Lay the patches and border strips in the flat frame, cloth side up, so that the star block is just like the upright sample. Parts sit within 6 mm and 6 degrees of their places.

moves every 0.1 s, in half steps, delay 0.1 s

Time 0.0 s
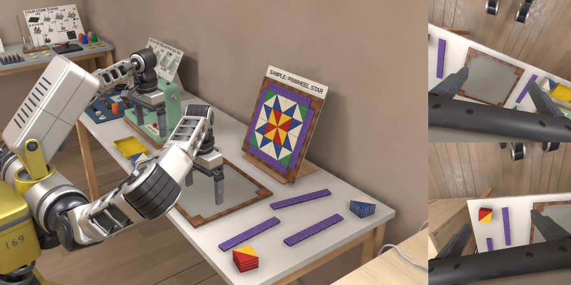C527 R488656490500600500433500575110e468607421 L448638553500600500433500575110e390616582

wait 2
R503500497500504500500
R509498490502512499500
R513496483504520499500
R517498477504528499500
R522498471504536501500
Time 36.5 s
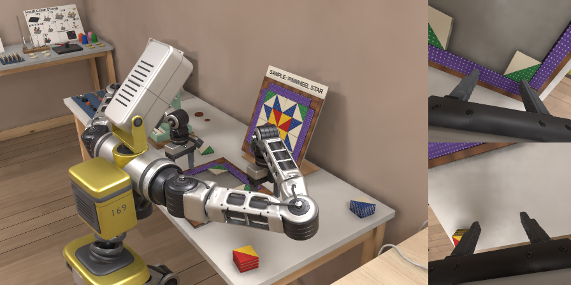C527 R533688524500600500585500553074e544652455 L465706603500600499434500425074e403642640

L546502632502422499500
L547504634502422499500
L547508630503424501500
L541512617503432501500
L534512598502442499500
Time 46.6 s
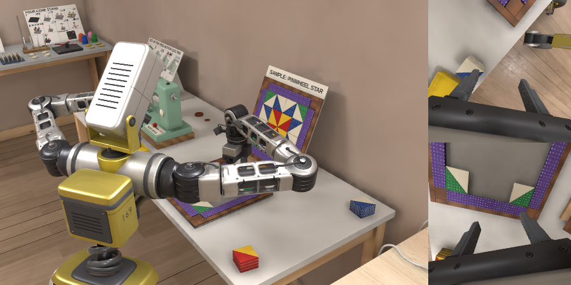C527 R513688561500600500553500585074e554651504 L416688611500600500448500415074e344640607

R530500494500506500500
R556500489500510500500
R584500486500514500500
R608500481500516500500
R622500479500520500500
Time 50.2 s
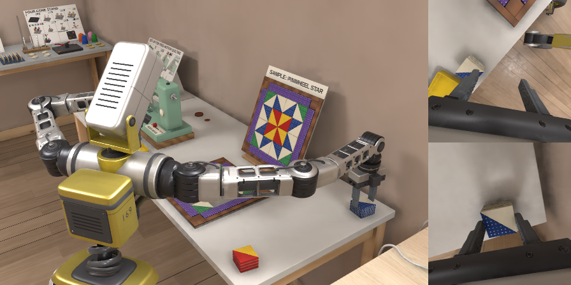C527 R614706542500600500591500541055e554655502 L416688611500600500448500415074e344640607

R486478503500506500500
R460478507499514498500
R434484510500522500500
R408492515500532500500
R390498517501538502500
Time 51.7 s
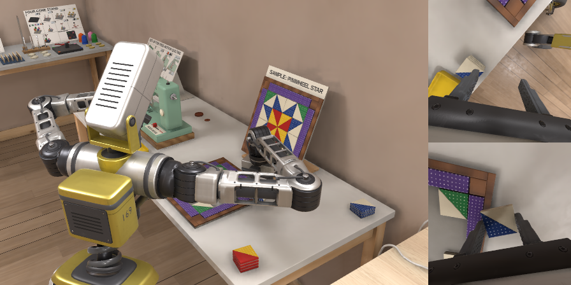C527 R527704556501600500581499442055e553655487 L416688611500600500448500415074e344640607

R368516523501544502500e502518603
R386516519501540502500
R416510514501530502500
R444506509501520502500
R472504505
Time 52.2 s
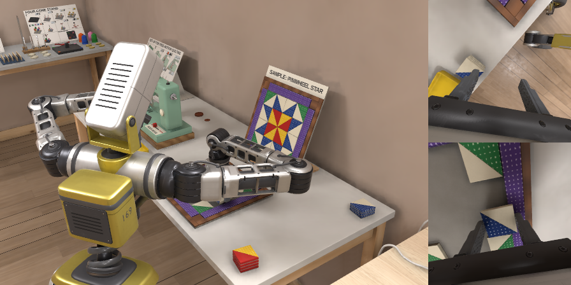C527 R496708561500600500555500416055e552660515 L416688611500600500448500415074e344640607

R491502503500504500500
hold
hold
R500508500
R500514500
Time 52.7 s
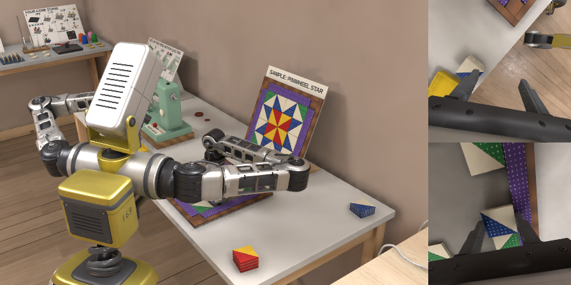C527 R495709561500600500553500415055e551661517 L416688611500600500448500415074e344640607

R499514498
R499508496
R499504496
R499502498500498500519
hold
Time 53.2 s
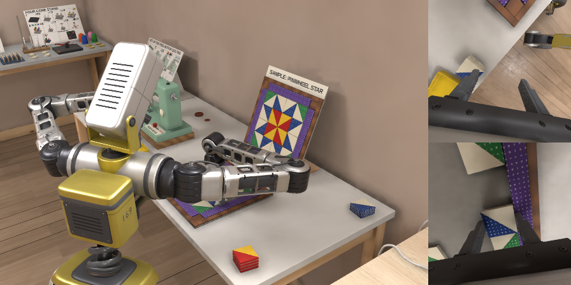C527 R495711561500600500554500416070e552661516 L416688611500600500448500415074e344640607

hold
hold
R502496499
R506476500500504500500
R515454499500508500500
R539456495500516500500
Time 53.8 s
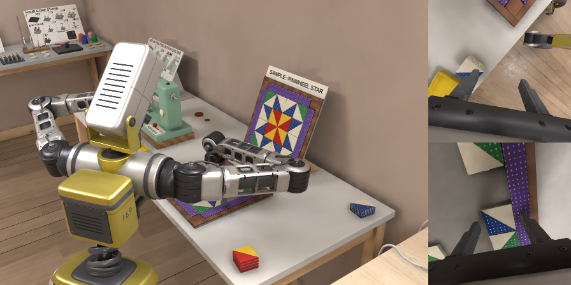C527 R495709560500600500553500415074e552661516 L416688611500600500448500415074e344640607

R568470489500528500500
R600484484500542500500
R624494480500550500500
R636500478500556500500
R641500479500558500500
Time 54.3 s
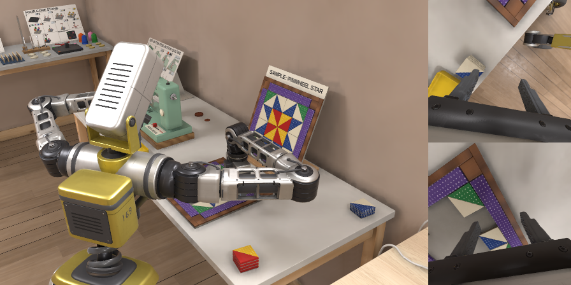C527 R521702556500600500519500402074e553655490 L416688611500600500448500415074e344640607

R641500480500558500500
R641500480499558498500
R641502479499558498500
R641504479499558498500
R643504480499560498500
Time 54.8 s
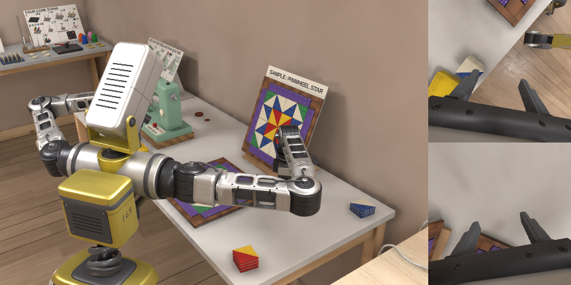C527 R560702550499600500464500407074e551654479 L416688611500600500448500415074e344640607

R641506480499560498500
R638508482499556498500e511504537
R634510483499554498500e512504553
R620510486499550498500e510504564
R604508489499542498500e506502572
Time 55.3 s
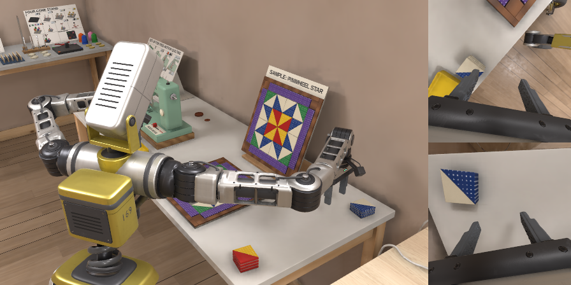C527 R595703545499600500423499436074e553654487 L416688611500600501448501415074e344640607

R576504493499532496500
R550504497499520496500
R526502502499510498500
R510500503
hold
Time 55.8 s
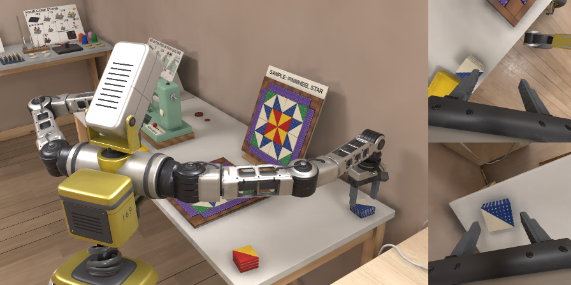C527 R614704542499600500409499458074e554654503 L416688611500600500448500415074e344640607

hold
hold
hold
R500518500
R500532500
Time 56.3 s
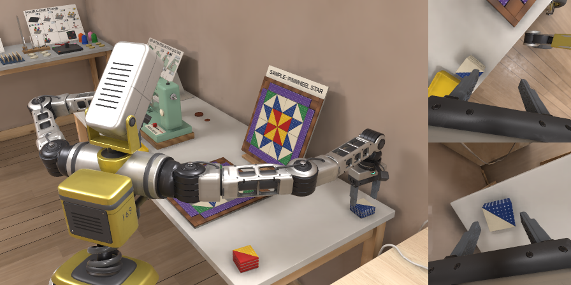C527 R614705542500600500409500458074e554655503 L416688611500600500448500415074e344640607

R500524500
hold
hold
R501500502502500499475
hold
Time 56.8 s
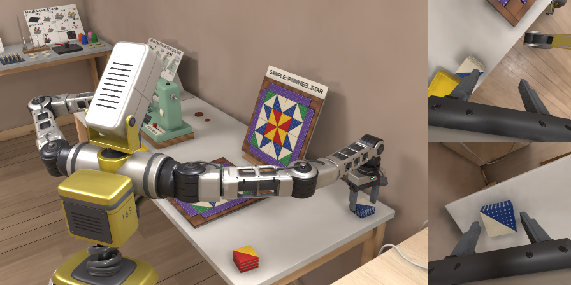C527 R614709542500600499409500458074e554656503 L416688611500600500448500415074e344640607

hold
hold
hold
R499500498500500500493
R499500498500500500504
hold
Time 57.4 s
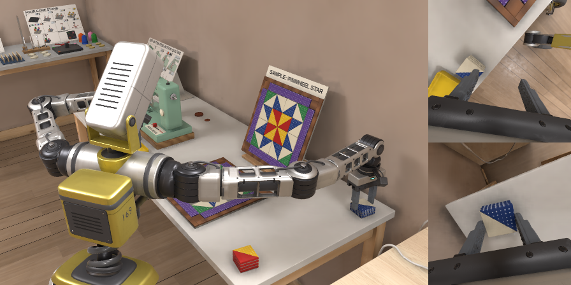C527 R614709542500600500409500458055e554656502 L416688611500600500448500415074e344640607

R501500502
hold
hold
hold
R500472500500498500500
R494444500500494500500
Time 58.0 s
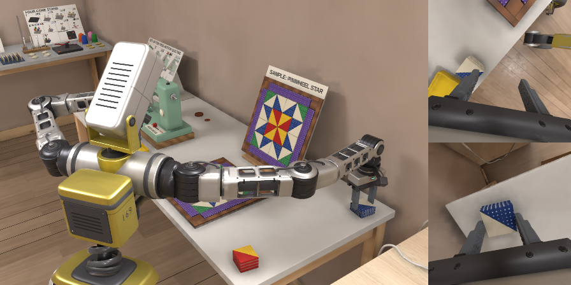C527 R614709542500600500409500458055e554656502 L416688611500600500448500415074e344640607

R480446503500484500500
R465464508498470501500
R444482515498450501500
R422494519500432500500
R404500521501416502500
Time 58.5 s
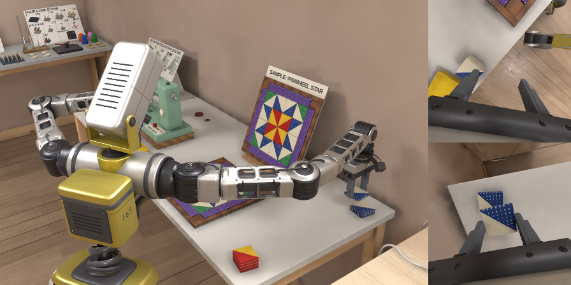C527 R604698545501600500426500432055e554653492 L416688611500600500448500415074e344640607

R390502525499404503500
R385502529499400503500
R385500527501398502500
R385500527501398502500
R383502528499398503500
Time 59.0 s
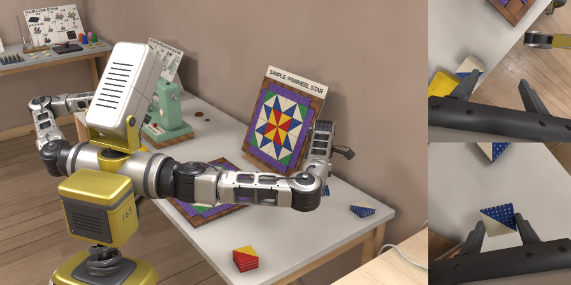C527 R577698551501600500500500400055e552653484 L416688611500600500448500415074e344640607

R385502529499398503500
R385502529501398502500
R383504530501398502500
R383508528499398503500e507502544
R385514527498398501500e506504555
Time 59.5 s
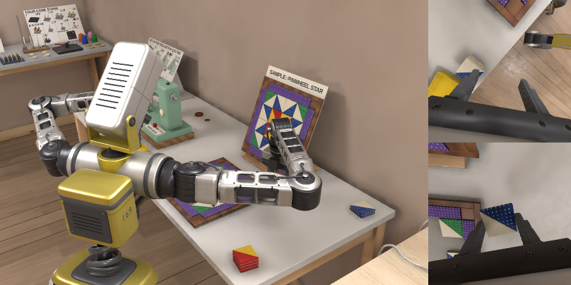C527 R545698559501600501583500444055e553655488 L416688611500600500448500415074e344640607

R387520529501400502500e503508564
R395526526501408502500e499512570
R407528524501418502500
R428528519501436502500
R447524512501454502500
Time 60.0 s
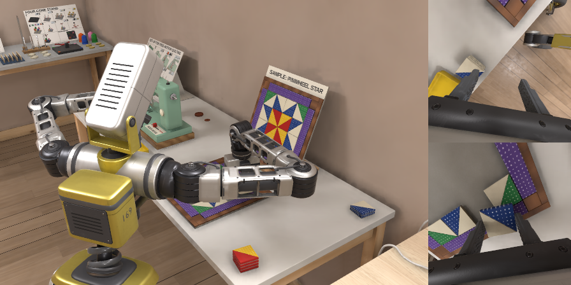C527 R515704566500600500595500532055e554657506 L416688611500600500448500415074e344640607

R468516507500474500500
R486510503500488500500
R496504501
hold
hold
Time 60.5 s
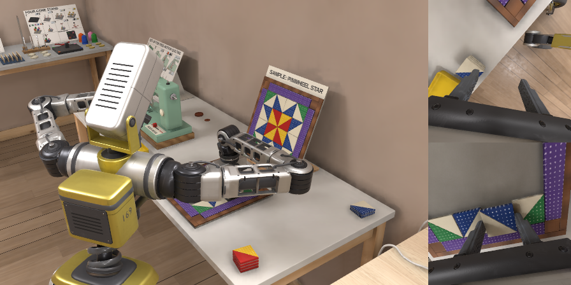C527 R507708568500600500584500553055e553659512 L416688611500600500448500415074e344640607

R500500500
R500502500
R500508500
R498516501
R499514498
R501506497
R501502497
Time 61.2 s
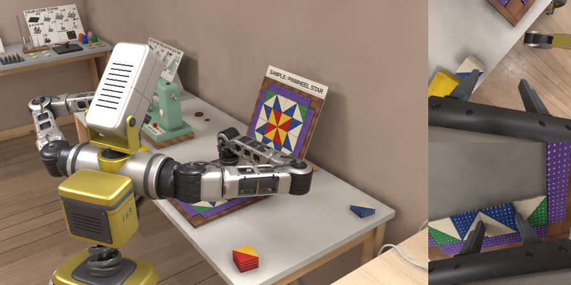C527 R507711568500600500585500553055e553660512 L416688611500600500448500415074e344640607

R500502500501500502519
hold
hold
hold
R502496499
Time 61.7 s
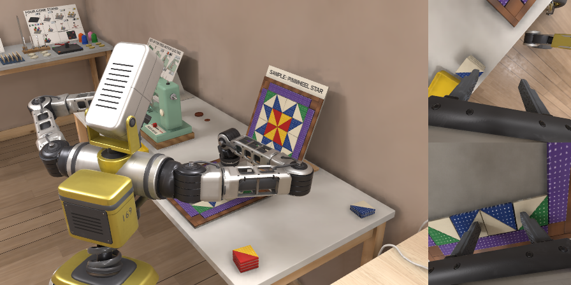C527 R507711568499600501585501553074e553660511 L416688611500600500448500415074e344640607

R506482498
R511466496
R531468491
R557478487499502498500
R586488481
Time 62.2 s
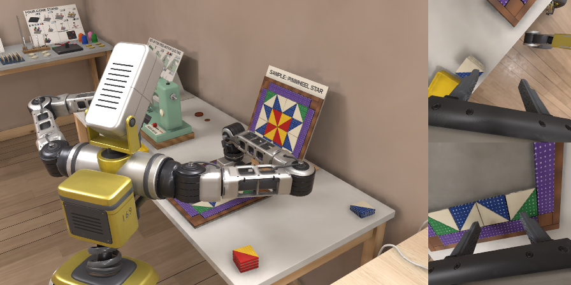C527 R514705566500600501585500553074e554658505 L416688611500600500448500415074e344640607

R606496476500504500500
R621500471
R630500467500504500500
R632500467499506498500
R633500469499506498500
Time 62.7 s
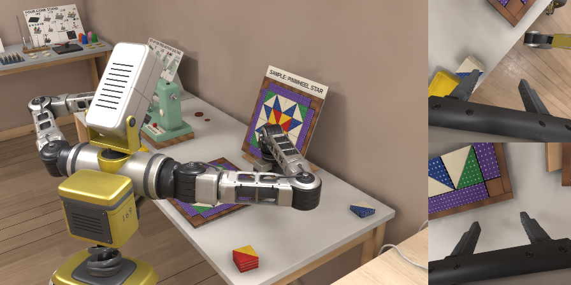C527 R544704559499600501587500550074e553655488 L416688611500600500448500415074e344640607

R634502470499504498500
R631502469499504498500
R631504469499504498500
R632506471499504498500e507500519
R628508472499504498500e507500533
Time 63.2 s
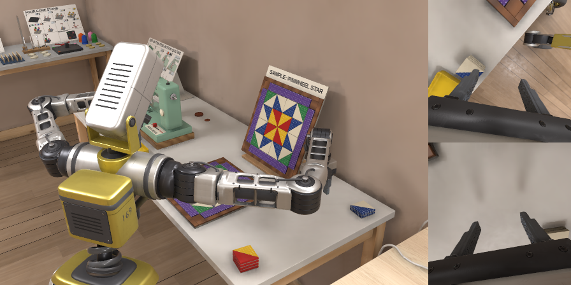C527 R585705549499600500589500545074e552655485 L416688611500600500448501415074e344640607

R624508474499504498500e508502548
R608510477499504498500
R589508482499504498500
R562504489
R539502495
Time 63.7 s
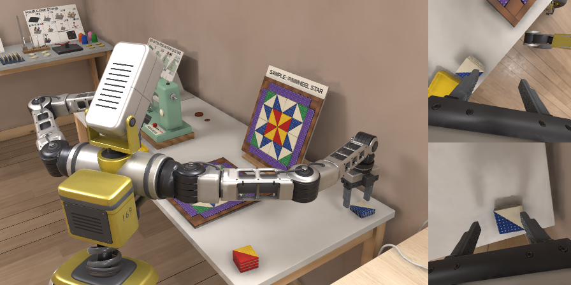C527 R610707542499600500591501542074e554655497 L416688611500600500448500415074e344640607

R519502500
hold
hold
hold
R503516501500502500500
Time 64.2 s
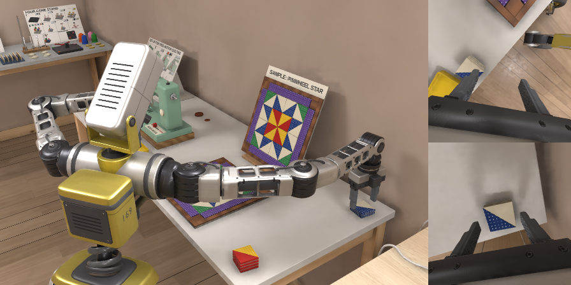C527 R614707542500600500591500542074e554655502 L416688611500600500448500415074e344640607

R503530503
R501524502
R500508500
hold
R501500502
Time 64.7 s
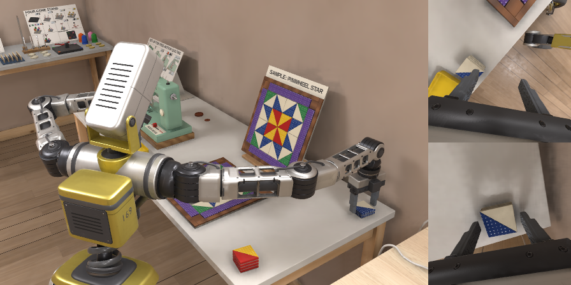C527 R614711542500600500591500541074e554657503 L416688611500600500448500415074e344640607

R501500502500500500475
hold
hold
hold
hold
R500500500500500500493
R500500500500500500504
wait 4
R494476500
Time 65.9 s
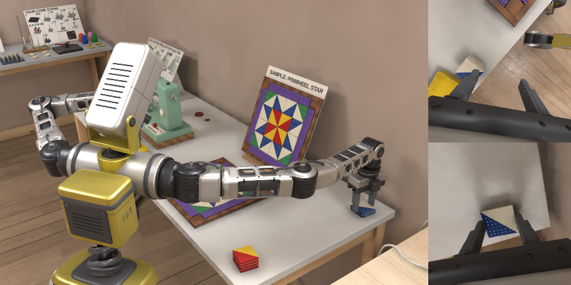C527 R614711542500600500591500541055e554657504 L416688611500600500448500415074e344640607

R486452503
R465452508500498500500
R441468514
R414484519500498500500
R391496527500496500500
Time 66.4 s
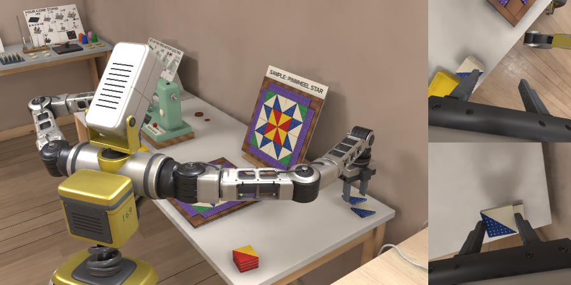C527 R604702545501600500591499542055e554654496 L416688611500600500448500415074e344640607

R376502535501496502500
R370502541501496502500
R368502548499494503500
R368502552499494503500
R369504556
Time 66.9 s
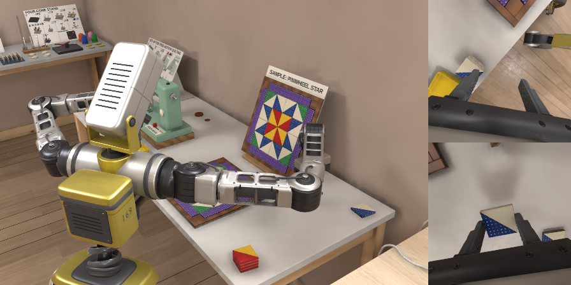C527 R566702557501600500588499547055e553655487 L416688611500600500448500415074e344640607

R372504557501496502500e507502551
R374508563501494502500e506500566
R375512567501494502500e502508580
R378516570501496502500
R385518570501496502500
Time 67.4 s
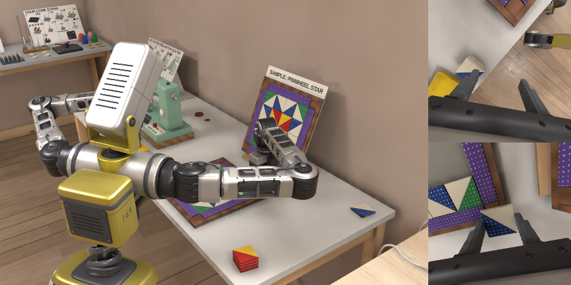C527 R532705575501600500586500551055e553657507 L416688611500600500448500415074e344640607

R398518565501494502500
R418516556
R444510539500498500500
R466506524
R483502512
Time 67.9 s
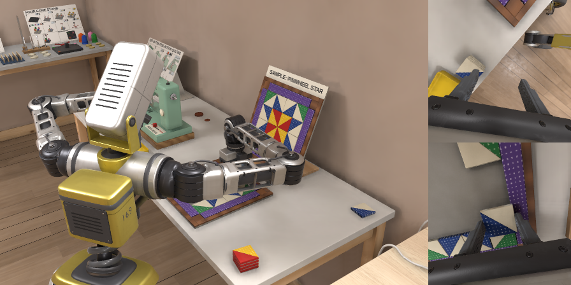C527 R512708588500600499585500553055e548660527 L416688611500600500448500415074e344640607

hold
hold
hold
hold
R500508500
R500516500
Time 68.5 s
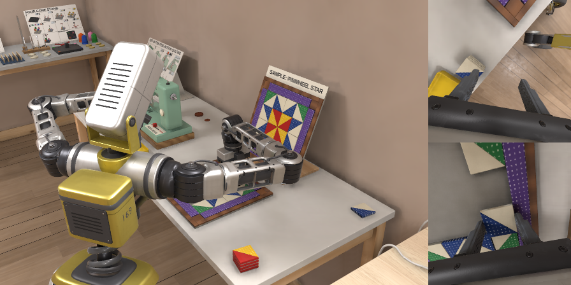C527 R511709588500600500585500553055e548661527 L416688611500600500448500415074e344640607

R502514499
R504508499
R504504499
R502502499500500500519
hold
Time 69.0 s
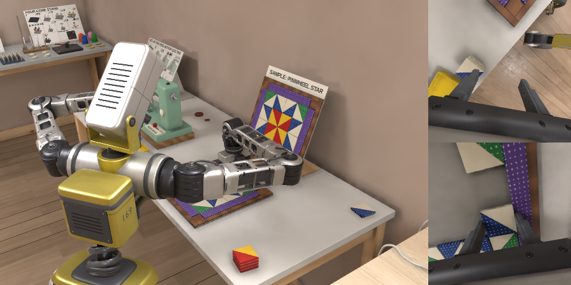C527 R512711588500600500585500553055e548661527 L416688611500600500448500415074e344640607

hold
hold
R500498500
R503488497
R510478492
R529478479
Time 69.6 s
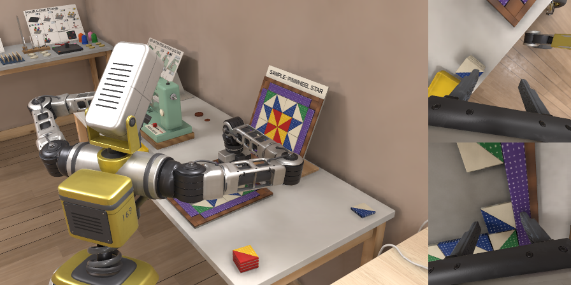C527 R512709588500600500585500553074e548661526 L416688611500600500448500415074e344640607

R550484466500502500500
R575492448500504500500
R597498437500504500500
R612500431500504500500
R618500431500504500500
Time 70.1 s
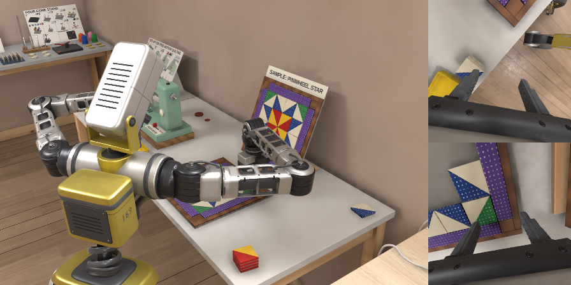C527 R532706575500600500586500551074e553658509 L416688611500600500448500415074e344640607

R621502435500504500500
R623500438500506500500
R624500442500506500500
R627502445500504500500
R628504449499504498500
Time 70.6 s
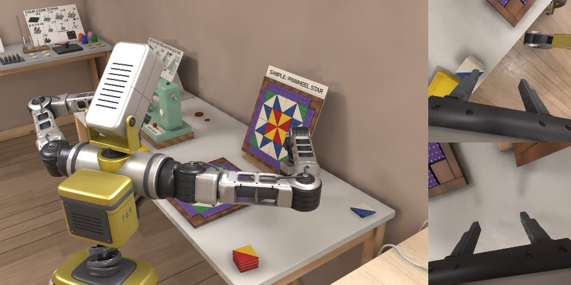C527 R566707557499600500588500547074e553656487 L416688611500600500448500415074e344640607

R630506453499506498500
R632508458e506500523
R627510464499504498500e509500544
R613508473499504498500
R593506480499504498500
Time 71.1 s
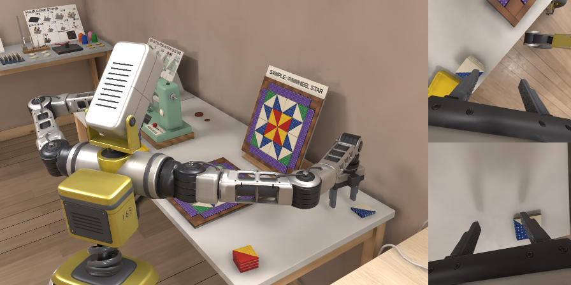C527 R602709545499600500590501543074e553655490 L416688611500600500448501415074e344640607

R564506488
R539504495
R517500500
R505500502
hold
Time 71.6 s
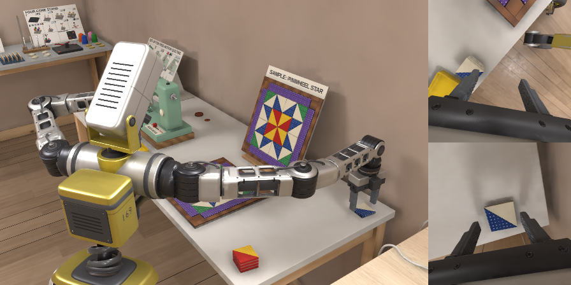C527 R614709542500600500591500542074e554656503 L416688611500600500448500415074e344640607

hold
hold
hold
R503516501
R505530502500502500500
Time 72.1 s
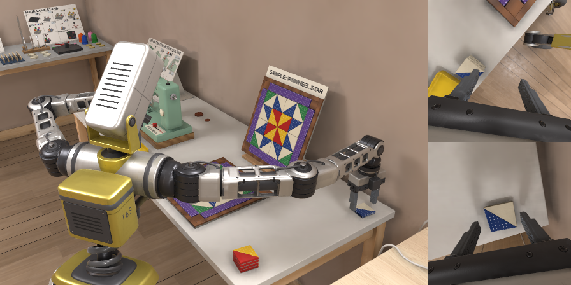C527 R614711542500600500591500542074e554657503 L416688611500600500448500415074e344640607

R505524502
R503508501
hold
R500500500500500500475
hold
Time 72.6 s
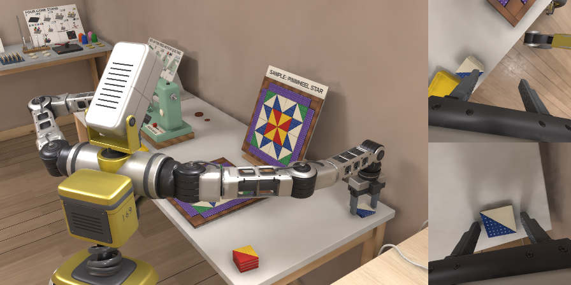C527 R615714543500600500591500541074e554658505 L416688611500600500448500415074e344640607

hold
hold
hold
R500500500500500500493
R500500500500500500504
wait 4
R497470499
R494442500
R477436502
